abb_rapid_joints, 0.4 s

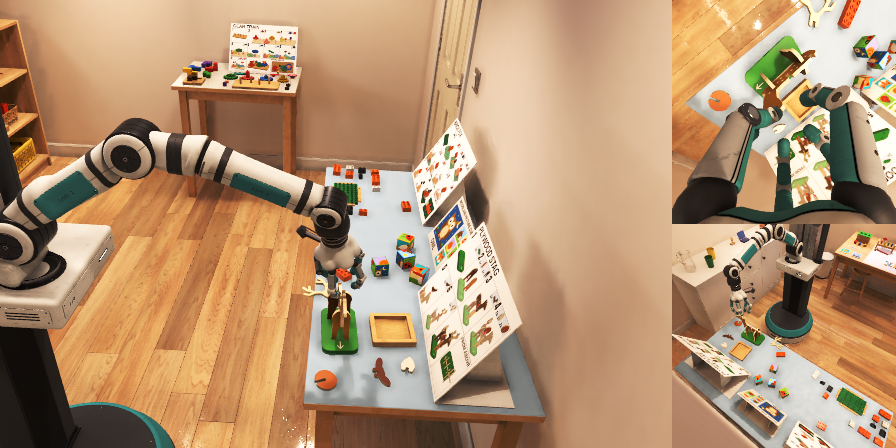R joints 1 46 65 20 62 -12, 773 65 234, 15 30 -94, 99 2 16, 41, tips 0 -17 148, 40 -13 147, 20 28 147, -20 28 147, -40 -13 147. Torso joints 644. Base. Camera 744 -1016 1048, 1 85 -52, 100 2 5
MoveAbsJ [0.9,46.0,64.7,20.0,61.9,-11.6], vmax, fine, tool0;
g_MoveTo 41.0;
Set_thumb [0.0,-16.9,147.7];
Set_index [40.3,-12.8,146.8];
Set_middle [20.1,27.6,147.1];
Set_ring [-20.4,27.7,147.3];
Set_little [-40.2,-13.0,147.0];
Set_torso [644.4];
Set_base [0.0,0.0,0.0];

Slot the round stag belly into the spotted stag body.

g_MoveTo 156.0;
Set_thumb [0.0,-84.2,148.8];
Set_index [81.1,-26.9,147.6];
Set_middle [52.6,71.8,146.8];
Set_ring [-51.2,71.0,147.0];
Set_little [-81.3,-26.5,147.0];
Set_base [0.1,0.1,0.0];
